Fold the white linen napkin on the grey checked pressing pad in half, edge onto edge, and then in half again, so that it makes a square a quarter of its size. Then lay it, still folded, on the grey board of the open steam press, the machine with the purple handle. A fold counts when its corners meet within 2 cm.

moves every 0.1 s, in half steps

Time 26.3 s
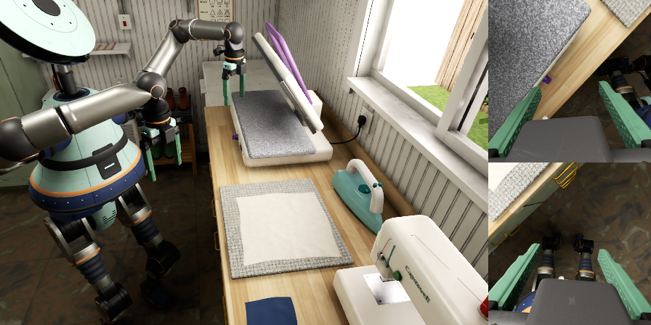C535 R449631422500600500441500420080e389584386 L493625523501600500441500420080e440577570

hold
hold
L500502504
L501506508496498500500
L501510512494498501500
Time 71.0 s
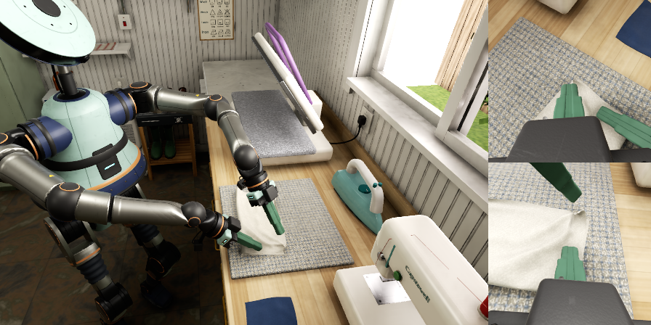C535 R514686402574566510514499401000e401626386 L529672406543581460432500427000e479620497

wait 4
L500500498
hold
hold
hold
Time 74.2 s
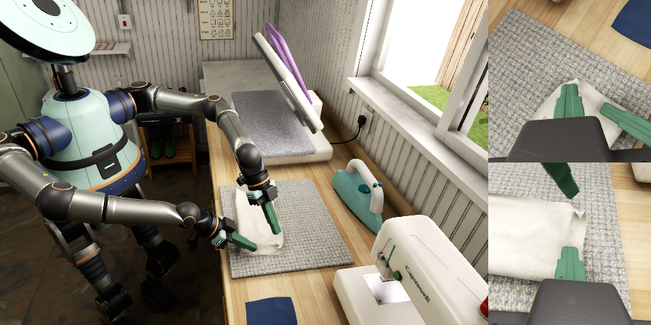C535 R510686401574567510514500401000e399623383 L526672406536586465430500429000e478619494

hold
hold
R500488500 L498506498498512498500
R500472502 L492512499496524496500
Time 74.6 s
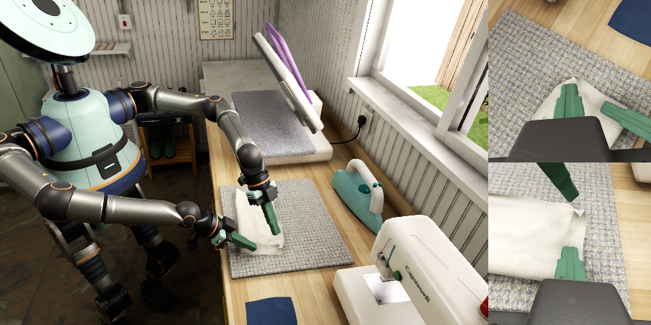C535 R510684401574567510514500401000e399623383 L526673406534586462425500434000e478620495

R505466506 L492512501496524496500
R505474512 L492510501498518498500
R509488527500496500500 L492510501
R511498547500494500500 L494510503500504500500
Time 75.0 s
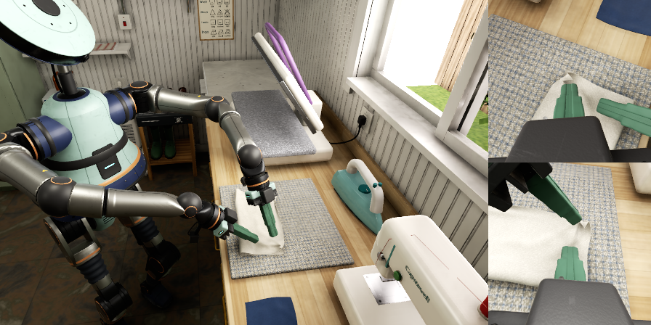C535 R511680405573567512516500401000e400620384 L524675406531585457418500442000e479622499

R513502561500494500500 L494510503
R512504559500494500500 L494514501
R510518539 L496526500
R506532519 L496538500
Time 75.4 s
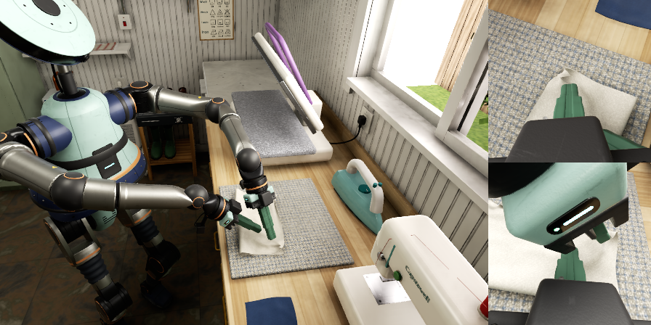C535 R514683416573567514519500402000e404621390 L523680407531585457418500443000e480624499

R503532506 L498536500
R500522500 L500526498
R500514500 L502518498
R500514502 L504512498
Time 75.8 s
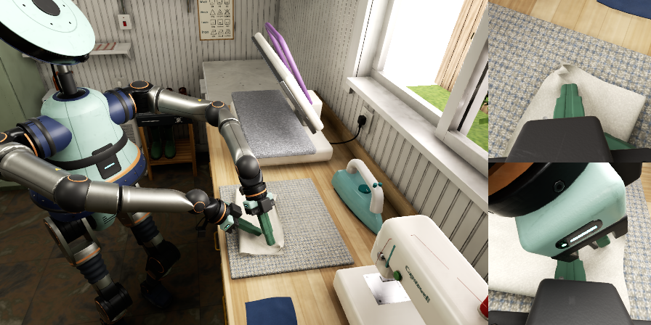C535 R514686416574566514519500402000e404624391 L523685406531585457418500443000e479627499

L504508498
hold
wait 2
L504506498
L508504495
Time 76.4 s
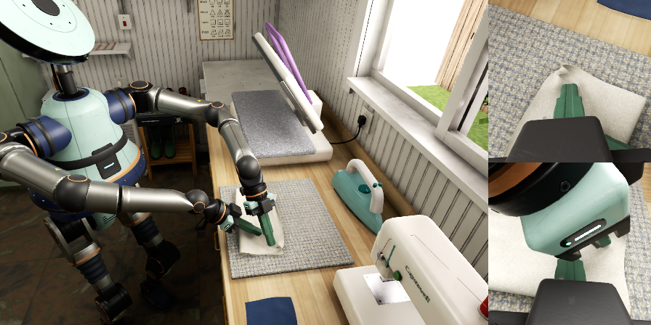C535 R514686416574566514519500402000e404624391 L523685406531585456418500443000e479627498

L509504491
L513504491498498500500
R498516500 L515504486496498498500
L518504484496498496500
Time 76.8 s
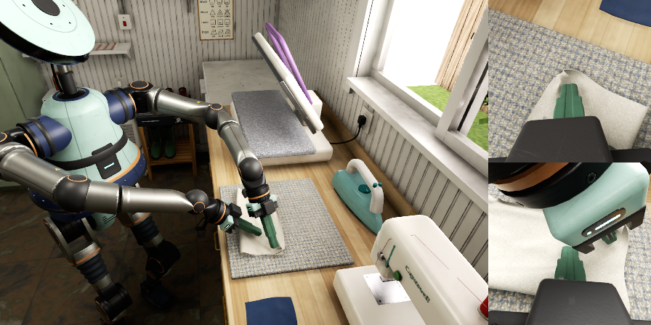C535 R514686416574566514519500402000e404624391 L525685404532584455419500442000e478628496

L520504482496498496500
L522504482496498496500
L524504481493496495500
L524504479493496495500
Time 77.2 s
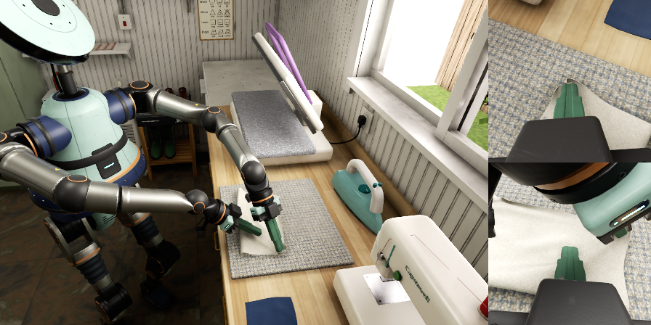C535 R514686416574566514519500402000e404624391 L530685400535581453420500440000e476629492

L524506481493496495500
L522506482493498495500
L520506484496498496500
R498516502500498504500 L519504486496498496500
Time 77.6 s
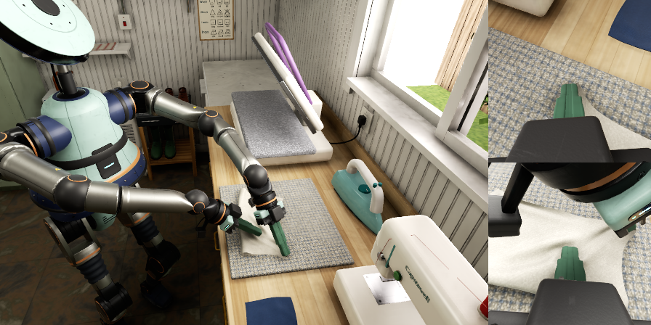C535 R514686416574566514519499402000e404624391 L533685397538578450421500439000e474631488

L515504488496498496500
L509504493
L506498495
L504488498e502488498
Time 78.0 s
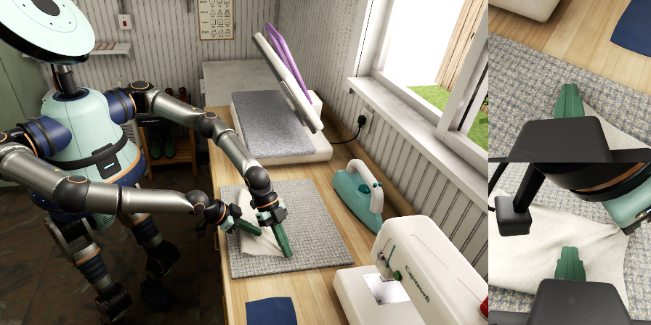C535 R514686416574566515520500402000e404625391 L534684395539577449421500438000e473631486

L497474508502498500500e512474517
L489464525504498504500
L475454545507498505500
L468450556507498507500
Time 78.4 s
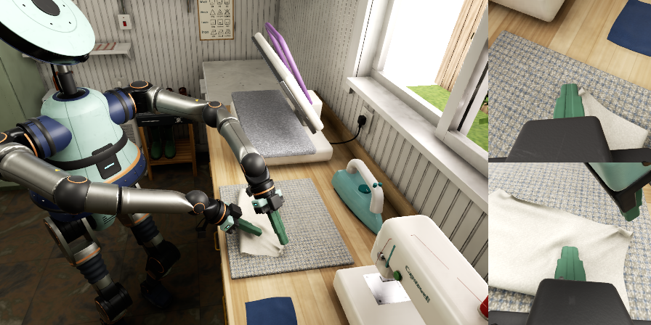C535 R514686416574566515520500402000e404625391 L530675402539579453422500437000e477625494

L478466539507498505500
hold
hold
L502502500
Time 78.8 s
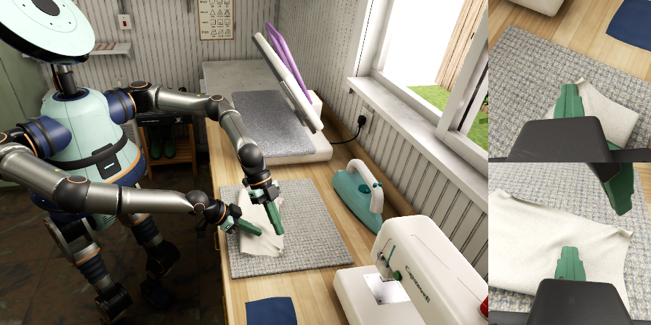C535 R514686416574566515520500402000e404625391 L528672405538581455423500437000e479622499

L502504498
L496512478502504502500
L487520457502508504500
L491526457504508504500
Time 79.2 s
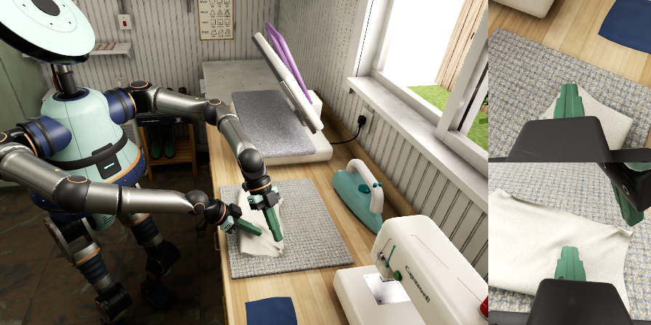C535 R514686416574566515520500402000e404625391 L527675400534582454420500440000e478623494

L498534466
L506540477500502502500
L508544485
L509538491
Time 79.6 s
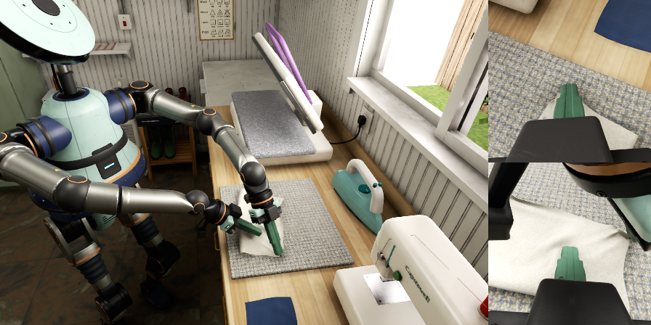C535 R514686416574566515520500402000e404625391 L527683395533583455419499441000e473628485

L506528495
L506518495
L504516498
L502516500502500500500
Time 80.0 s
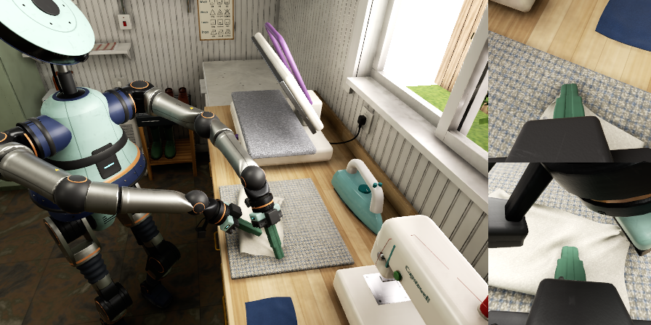C535 R514686416574566515520500402000e404625391 L528685395533582454419500441000e472629483

R496516504
R493516509
R489516511
R488516515
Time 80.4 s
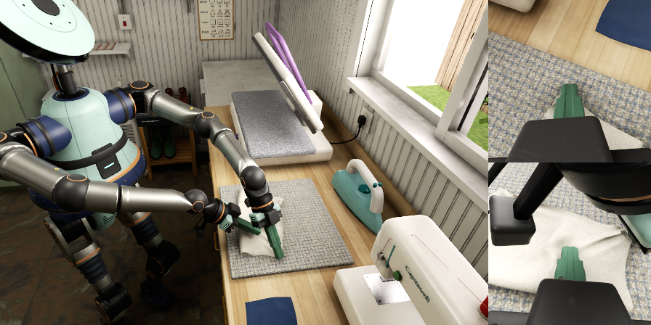C535 R513686417574565514519499402000e404624391 L528685395534582454419500441000e472629483

R486516518
R484516520
R484516520
R488516515
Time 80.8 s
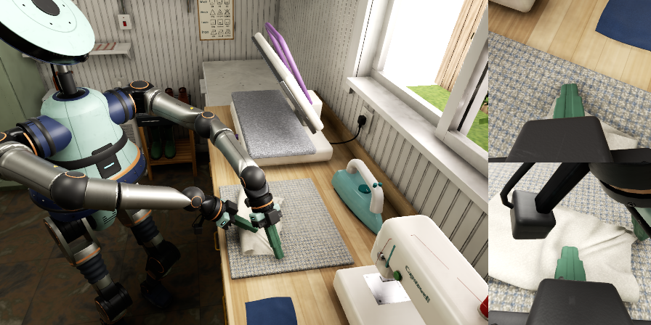C535 R512686419574565514519499402000e404621390 L528685395534582454419500441000e472629483

hold
R493516509
hold
hold
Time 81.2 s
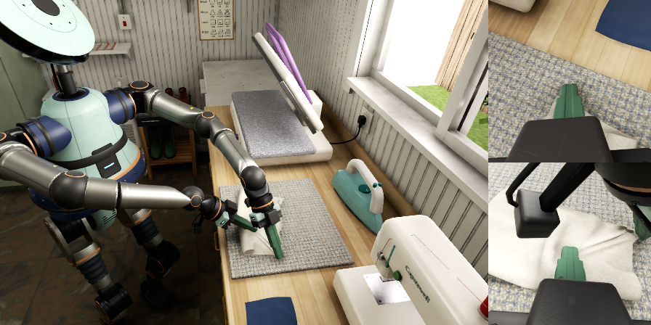C535 R511686420574565514519499402000e404621390 L528685395534582454419500441000e472629483

L502502500
L502488502
L503470510
L503456524e522470538
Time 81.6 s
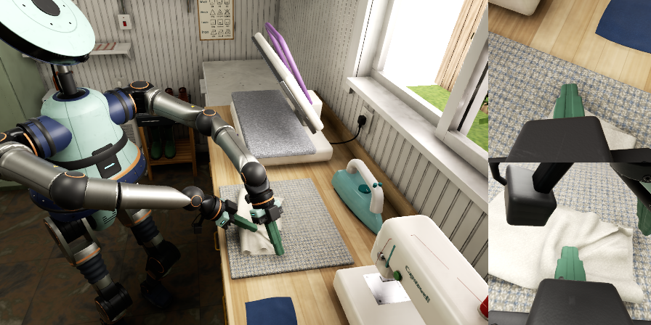C535 R511686420574565514519499402000e404621390 L528680396533583455419500441000e473628484

L505450544e531464559
L504452554
L502470538
hold
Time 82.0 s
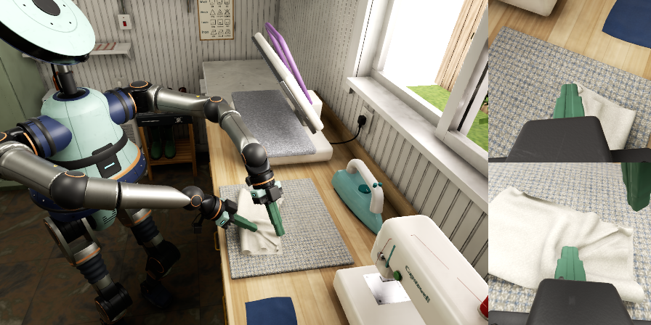C535 R511686420574566514519499402000e404621390 L529672405533583455419500441000e479622496

hold
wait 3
L502502500
hold
hold
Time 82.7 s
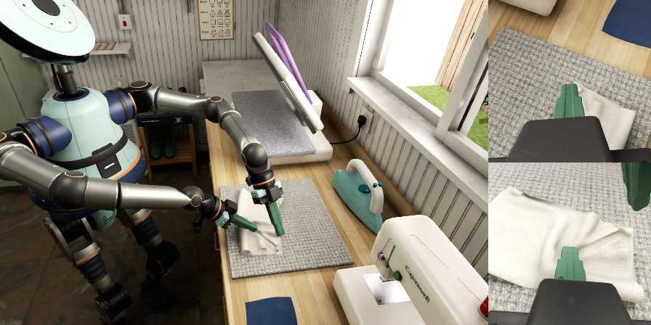C535 R511686420574566514520499402000e404621390 L529672404533583455419500441000e479622496

R496494502 L498506496500502502500
R496474502 L491508491502502502500
R502464498 L489508489502502502500
R503472492 L489508491
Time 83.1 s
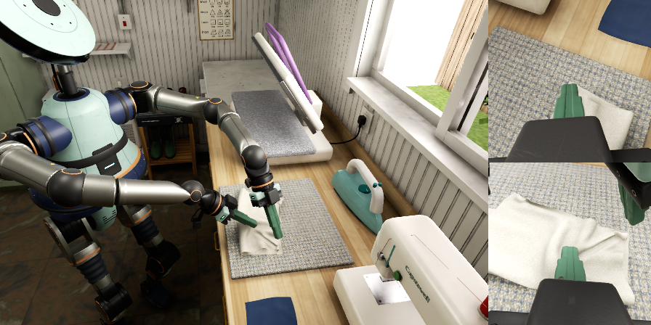C535 R511681420573567515520500402000e403618389 L527674403532584455418500442000e478622495

R512488481500504500500 L491512493
R519498472500508500500 L491514495
R521506468500510500500 L492512497
R521508470500510500500 L494512501
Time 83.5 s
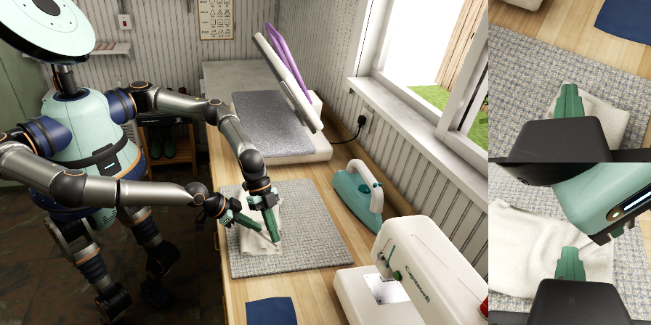C535 R515680414574567510514500401000e404620390 L525676402531584455418500442000e478623494

R516514480 L498508500
R507522493 L500506500
R504532496
R502538498
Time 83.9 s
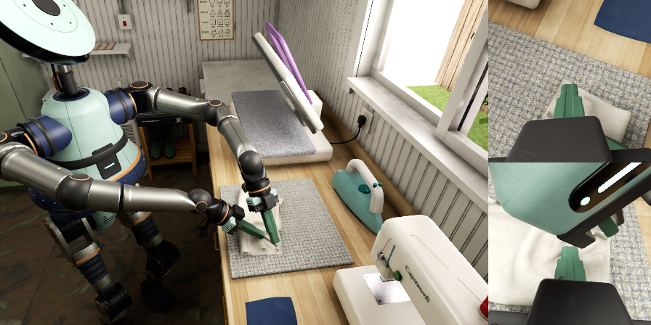C535 R516686412574567510513500401000e405624392 L525677402532584455418500442000e478624494

R502526500
R498520500
hold
hold
